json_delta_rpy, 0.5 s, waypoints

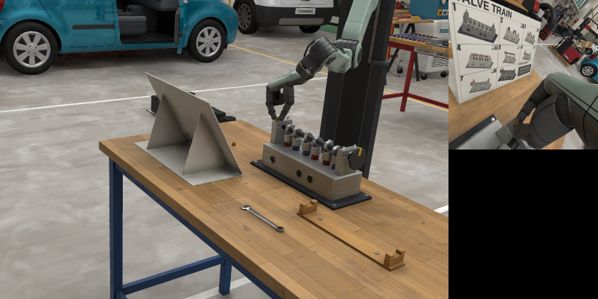R 669 -252 1044, 0 0 -100, -31 -95 0, 0, tips 19 43 148, 22 68 150, 8 54 76, -13 52 68. Base. Camera 2388 -59 1549, -92 -20 -35, -23 97 7

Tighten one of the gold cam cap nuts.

{"arm": {"position": {"x": -0.1, "y": -0.8, "z": 1.7}, "rotation": {"roll": 0.3, "pitch": 0.2, "yaw": 0.2}, "thumb": {"thumb_x": 0.3, "thumb_y": -1.4, "thumb_z": 0.1}, "index": {"index_x": 0.3, "index_y": 1.2, "index_z": 0.0}, "middle": {"middle_x": 0.0, "middle_y": -0.3, "middle_z": 0.0}, "ring": {"ring_x": 0.0, "ring_y": 0.1, "ring_z": 0.0}}}
